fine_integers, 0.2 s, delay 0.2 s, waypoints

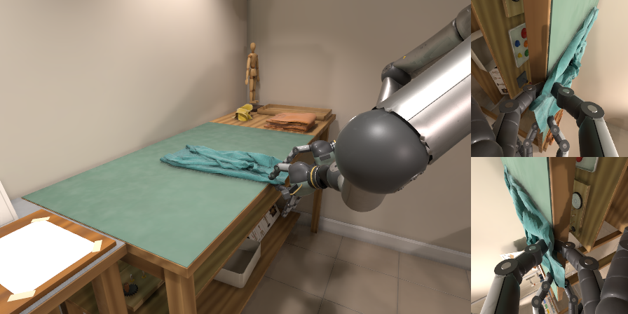R 555 -69 833, 86 34 -38, -41 0 -91, 0, tips 0 -10 147, 23 98 133, 0 8 149, -23 98 133. L 556 56 831, 86 -34 -38, 41 0 91, 1, tips 0 9 147, 23 -103 129, 0 -10 149, -23 -101 130. Base. Camera 281 785 1207, 46 -81 -36, -88 -48 -1
55548,-6896,83315,-15832,12651,-6730,29,0,-971,14664,2303,9818,13307,0,827,14867,-2303,9772,13344,55565,5649,83142,15908,12598,6736,138,0,944,14674,2303,-10271,12896,0,-964,14900,-2303,-10147,13027,0,0,0

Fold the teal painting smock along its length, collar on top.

54425,-6852,84247,-15802,12639,-6740,0,0,1744,13103,2303,8905,13982,0,-3160,12193,-2303,8897,13973,54564,5674,84161,15895,12613,6723,0,0,-2064,12770,2303,-9294,13735,0,3391,11797,-2303,-9248,13740,38,1,-1
